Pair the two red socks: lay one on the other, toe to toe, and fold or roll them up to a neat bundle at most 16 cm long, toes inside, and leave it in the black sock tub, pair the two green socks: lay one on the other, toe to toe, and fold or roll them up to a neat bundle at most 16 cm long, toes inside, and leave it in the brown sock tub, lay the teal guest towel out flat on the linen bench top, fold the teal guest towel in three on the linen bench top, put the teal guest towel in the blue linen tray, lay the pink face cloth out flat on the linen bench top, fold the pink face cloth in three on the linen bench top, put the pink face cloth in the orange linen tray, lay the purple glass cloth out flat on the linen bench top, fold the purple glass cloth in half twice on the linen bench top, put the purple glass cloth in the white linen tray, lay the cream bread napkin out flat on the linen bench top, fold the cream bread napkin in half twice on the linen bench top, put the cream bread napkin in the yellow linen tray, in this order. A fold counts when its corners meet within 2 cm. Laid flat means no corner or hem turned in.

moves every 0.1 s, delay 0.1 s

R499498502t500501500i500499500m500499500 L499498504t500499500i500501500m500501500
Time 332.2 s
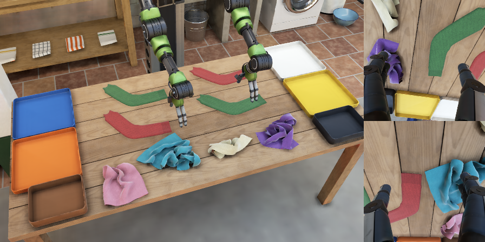C548 R486813545500600500541500409126t500425646i512574647m488574647e460726604 L574794570500600500458500591126t500575645i512426647m488426647e557705631

R496499500499503500500t500509500i500491500m500491500 L497498501499499499500t500491500i500509500m500509500
R490499496497507500500t500512500i500488500m500488500 L494497498498497498500t500488500i500512500m500512500
R483499491495512501500t500511500i500489500m500489500 L489497494497495496500t500489500i500511500m500511500
R476498487493516501500t500510499i500490499m500490499 L484497490496493495500t500489500i500511500m500511500
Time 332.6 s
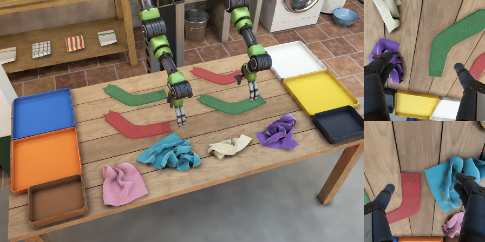C548 R485813544500600499538499407112t500435646i512563647m488563647e459727604 L573794569501600499457501590112t500565646i512436647m488436647e557705631

R470498485493520502500t500511500i500489500m500489500 L481497487495492494500t500489500i500511500m500511500
R468497484492522502500t500511500i500489500m500489500 L480497486495491493500t500489500i500511500m500511500
R466497485492523502500t500512500i500488500m500488500 L479497485495491494500t500489500i500511500m500511500
R466497487492523501500t500511500i500489500m500489500 L479497485494491494500t500489500i500511500m500511500
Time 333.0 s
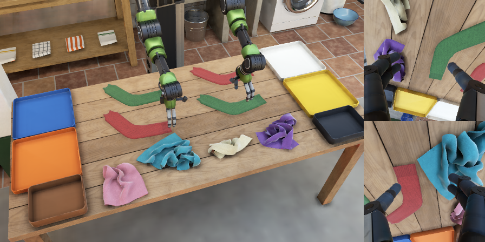C548 R476812539497600491517492402086t500448646i512551647m488551647e454729605 L568794564508600495449509586087t500553646i512449647m488449647e553708632

R465496489493523501500t500511500i500489500m500489500 L478496486494490495500t500489500i500511500m500511500
R465495490493523501500t500504500i500497500m500497500 L477496487494490495500t500496500i500503500m500503500
R465494492494523502500t500516498i500488499m500488499 L476496488495490496500t500484498i500512499m500512499
R466493494494523502500t500504500i500497500m500497500 L477496488495489496500t500498500i500502500m500502500
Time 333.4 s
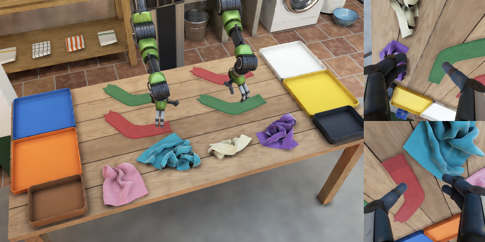C548 R464811534492598484492484402066t500458646i512541647m488541647e447733608 L561793558515598490441517579066t500542646i512459647m488459647e548710632

R465493496494523501500t500517497i500486498m500486498 L476495488495489497500t500484497i500513498m500513498
R465492498494523501500t500496500i500502500m500502500 L476495489495489497500t500504500i500499500m500499500
R465492500495523501500 L474495490495489498500
R465492501495523501500t500491501 L474495491495489498500
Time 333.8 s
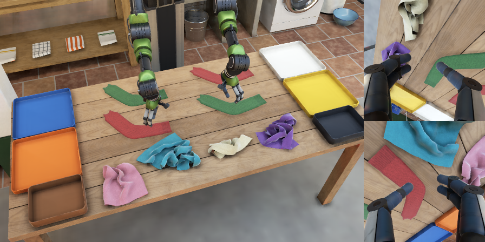C548 R453809532487597481467478408048t500468645i512533646m488533646e441737611 L554792554521597488433523570050t500533645i512466646m488466646e543710631

R465492503496524500500 L473495492495489498500
R466492505496524500500 L473495492495489499500
R466491506496524500500 L472495493496489499500
R467490508496523500500 L472495494496488500500
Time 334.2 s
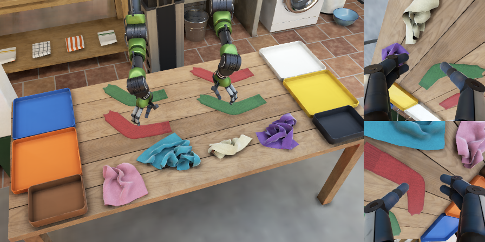C548 R442807533481596481444474421059t500462645i512537646m488537646e436740615 L545791550524596486425528560059t500539645i512463646m488463646e539712632

R467490509497523500500 L471494494496488500500
R468489510497524499500 L470494495496488501500
R469489512497524499500 L470494496496488501500
R470489514497524499500 L468493497496488502500
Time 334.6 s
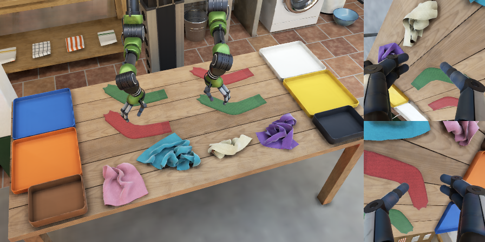C548 R431804535477596483426472439059t500462645i512537646m488537646e432742620 L536789547526595485418530549059t500539645i512463646m488463646e534712632

R471489516497524498500 L468493498497488502500
R472488517498524498500 L467493499497488502500
R473487518498524498500 L467494500497488503500
R474487519498523497500 L466494501498488503500
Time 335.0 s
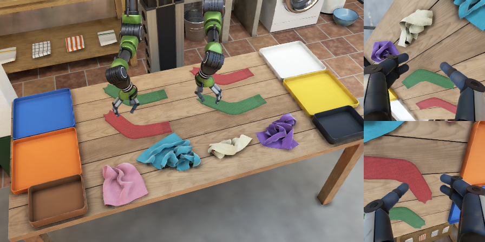C548 R421801539475596487412472462059t500462645i512537646m488537646e429745626 L525787546527595486412530536059t500539645i512463646m488463646e530713633

R475487521498523497500 L465494502498488504500
R476486522498523497500 L464493502498488504500
R478485523499524496500 L463493503498488505500
R479485523499524496500 L462492503499488505500
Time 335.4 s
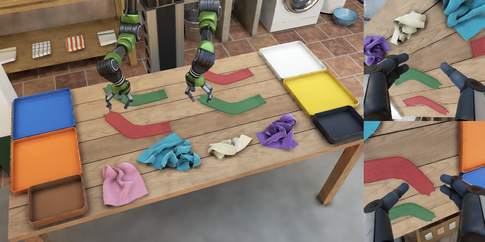C548 R413797546476597491404475487059t500462645i512537646m488537646e426748632 L514786545525596487407527523059t500539645i512463646m488463646e525715634

R480484524499523495500 L462492504499487505500
R481484525499523495500 L462492505500487506500
R483484525499523495500 L461492507500487507500
R485484526499523495500 L460491508500488507500
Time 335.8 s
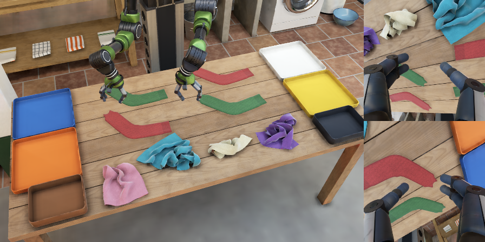C548 R406792553480598496403480512059t500462645i512537646m488537646e425749638 L501784546521597490403522509059t500539645i512463646m488463646e521715635

R487482526499523494500 L458491509501488507500
R488482527499523493500 L458491509501488507500
R490481527499523493500 L457491511502488508500
R492481528499523493500 L457491511502488509500
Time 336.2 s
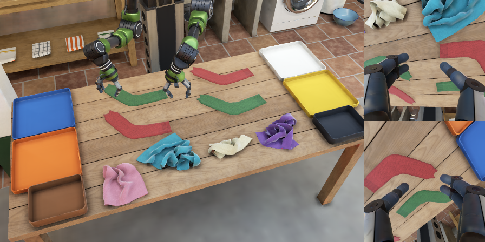C548 R402787561486599499408487537059t500462645i512537646m488537646e425751645 L487781548515599494401515496059t500539645i512463646m488463646e516716637

R494480528499523492500 L456490513502488509500
R496479528499522492500 L455490513503488510500
R497481525499520492500 L459490513503490509500
R499484521499516494500 L467491512503492507500
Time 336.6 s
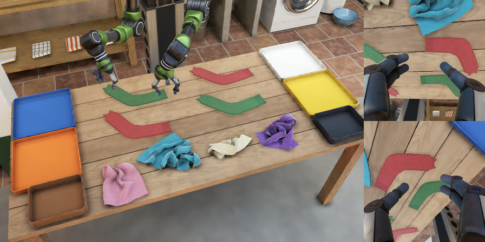C548 R400781569495600501420496559059t500462645i512537646m488537646e426752651 L473778551506600498402505483059t500539645i512463646m488463646e512718639

R500489515499511496500 L478494509502494505500
L488496505
L495498503
hold
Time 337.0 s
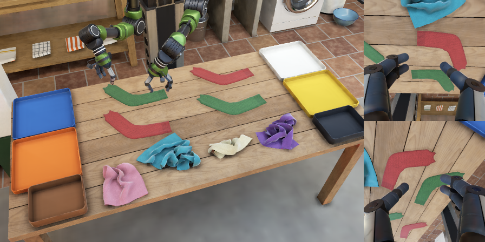C548 R399777574500600500427500569059t500462645i512537646m488537646e427753656 L465777554500600500403500477059t500539645i512463646m488463646e510718640

hold
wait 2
R500498502
R500498503 L501498504
hold
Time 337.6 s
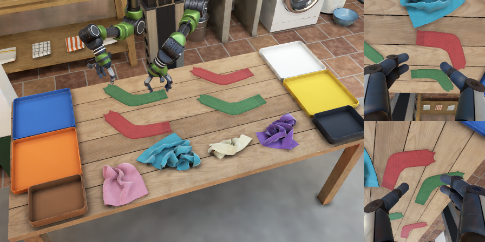C548 R399777574500600500427500569059t500462645i512537646m488537646e427753656 L465777554500600500403500476059t500539645i512463646m488463646e509718640

hold
hold
hold
R501500502 L501500502
R501503502e499504499 L501503502e500503499
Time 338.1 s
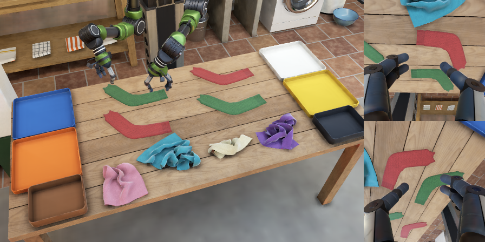C548 R399777574500600500427500569059t500462645i512537646m488537646e427753656 L465776554500600500403500476059t500539645i512463646m488463646e510719641

R501509502e499510499 L501508502e500508499
R501515502e499517498 L501515502e500515498
R500522501e499522498 L501521501e500521498
R500528501e499526499 L501528501e500524498
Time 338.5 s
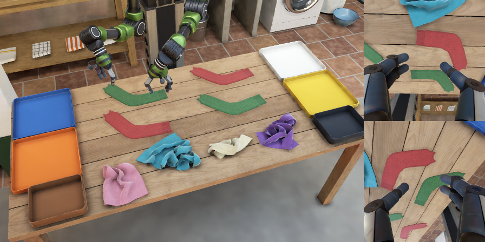C548 R400781574500600500427500569059t500462645i512537646m488537646e428755656 L465780554500600500403500476059t500539645i512463646m488463646e510721641

R500533501e500528500 L500533501e499526498
R501532501e500529500 L500532502e499527499
R501531502e500529500 L500531502e500527499
R501529502e500528499 L501529502e500527499
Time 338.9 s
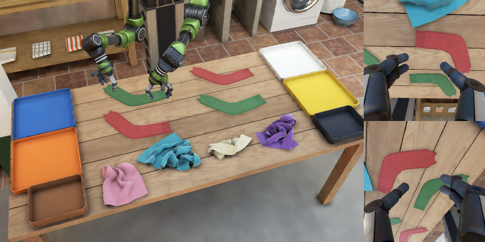C548 R399791574500600500427500569059t500462645i512537646m488537646e428764656 L465790554500600500403500476059t500539645i512463646m488463646e510730641

R500527502e499528499 L501527502e500526499
R500526501e499528498 L501527502e500526499
R500525501e499528498 L501526501e500526499
R501527501e499528498 L501527501e500526498
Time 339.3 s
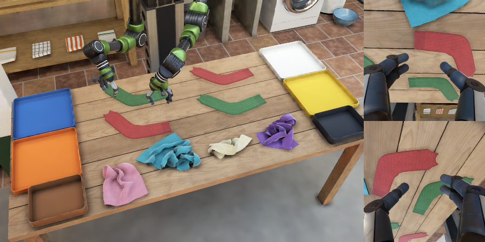C548 R399800574500600500427500569059t500462645i512537646m488537646e428773656 L465800554500600500403500476059t500539645i512463646m488463646e510739641

R501528501e499528499 L500527501e500526498
R501527501e499528499 L500526502e500527499
R501527502e499528499 L500526502e500527499
R500526502e499528499 L501527502e500527499
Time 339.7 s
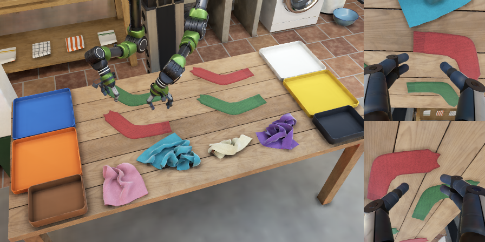C548 R399809574500600500427500569059t500462645i512537646m488537646e428782656 L465808554500600500403500476059t500539645i512463646m488463646e510748641

R500527502e499528499 L501527502e500526499
R500526501e499528498 L501527501e500526499
R501527501e499528498 L501527501e500526499
R501527501e499528499 L500527501e500526499
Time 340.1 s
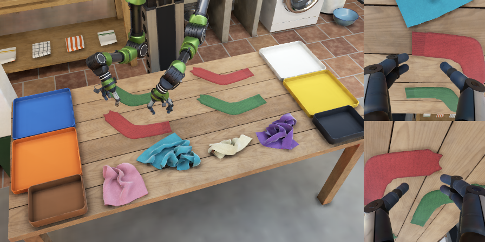C548 R399818574500600500427500569059t500462645i512537646m488537646e428791656 L465817554500600500403500476059t500539645i512463646m488463646e510757641

R501527501e499528499 L500527501e500526499
R500527501e499528499 L500527502e500527499
R500525501e499528498 L500525502e500527499
R500520501e498528497 L501520502e500527499
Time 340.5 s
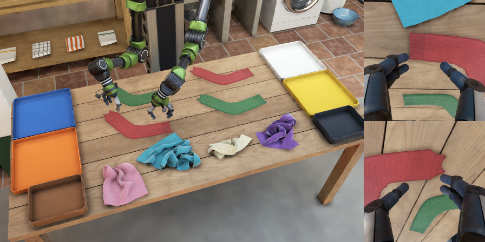C548 R399827574500600500427500569059t500462645i512537646m488537646e428800656 L465826554500600500403500476059t500539645i512463646m488463646e510766641

R500514501 L501514501
L501508501
R501503502
hold
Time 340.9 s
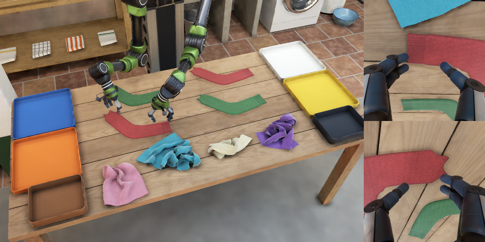C548 R399831574500600500427500569059t500462645i512537646m488537646e427807656 L465831554500600500403500476059t500539645i512463646m488463646e510773641

R501501502
hold
hold
R500503500 L500503501
R500507499 L500507500
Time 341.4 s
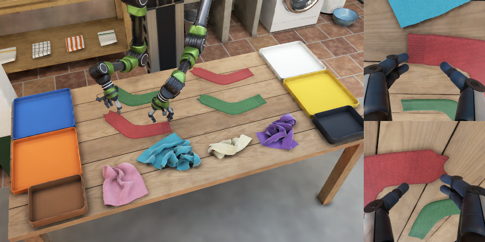C548 R399832574500600500427500569059t500462645i512537646m488537646e428807656 L465831554500600500403500476059t500539645i512463646m488463646e510773641

R500512498 L500512499
R500515498 L500516498
R499518498 L500519498
R499519499 L500520498
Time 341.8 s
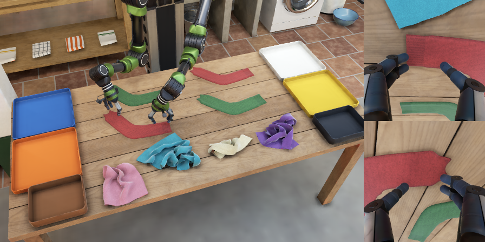C548 R399835573500600500427500569059t500462645i512537646m488537646e428807656 L465835554500600500403500477059t500539645i512463646m488463646e509772640

R499520500 L500520499e498494493
R500520501 L501520501
R500516501 L501516501
R500512501 L500511501
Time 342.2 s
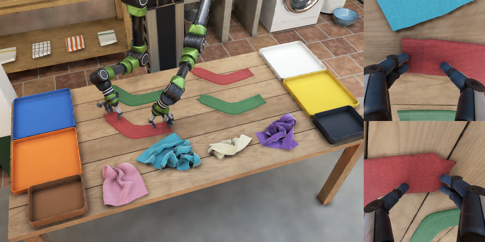C548 R399842573500600500427500569059t500462645i512537646m488537646e428808657 L465842553500600501403500477059t500539645i512463646m488463646e509770638

L500506501
R501503501 L500503502
hold
hold
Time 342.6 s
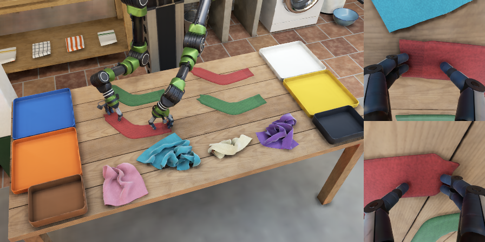C548 R399844573500600500427500569059t500461645i512537646m488537646e429808658 L465844553500600500403500476059t500539645i512462646m488463646e508769637

R501502501t500504500i500496500m500496500 L501502502t500496500i500504500m500504500
R501503501t500512500i500488500m500488500 Lt500488500i500512500m500512500
hold
Rt500507500i500493500m500493500 Lt500496500i500504500m500503500
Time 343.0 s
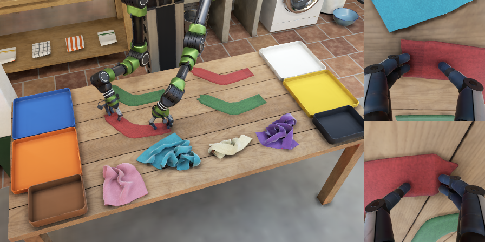C548 R399844573499600500427500569048t500467645i512532646m488532646e429808658 L465844553500600500403500476047t500533645i512468646m488468647e508768637

Rt500513497i500491498m500491498 Lt500487497i500510498m500510498
R500503502t500525491i500481495m500481495 Lt500475491i500519495m500519495
Rt500533485i500474491m500474491 Lt500467485i500526491m500526491
Rt500525488i500479493m500479493 L501501502t500475488i500522492m500522492
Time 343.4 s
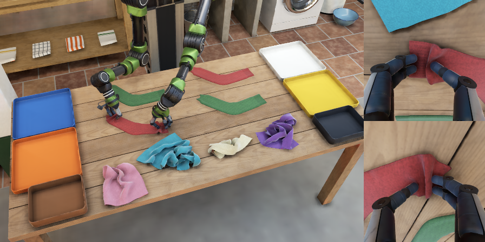C548 R399845573500600500427500569014t500486641i512517643m488517643e429808658 L465845553500600500403500476014t500514641i512483644m488483644e508768637

Rt500510497i500489497m500489497 Lt500490497i500511497m500512497
Rt500502503i500496501m500496501 Lt500501504i500503502m500502502
Rt500497504i500500502m500500502 Lt500505506i500499503m500498503
R501498501t500495504i500502502m500501502 Lt500507506i500497503m500496503
